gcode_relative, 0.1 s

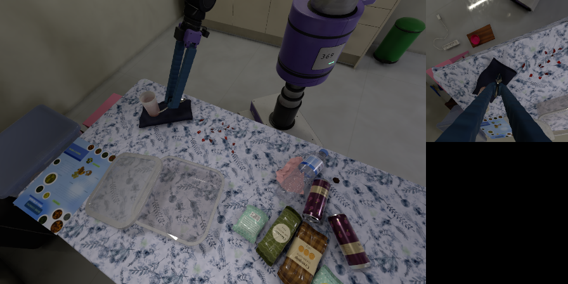R 142 -753 84, 16 -45 -88, 95 31 2, 4. Camera 794 -712 720, -52 10 -85, 27 96 -5

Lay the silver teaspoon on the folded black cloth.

G91 G1 X-0.7 Y-0.8 Z-10.6 A0.0 B0.0 C0.0 S4.7
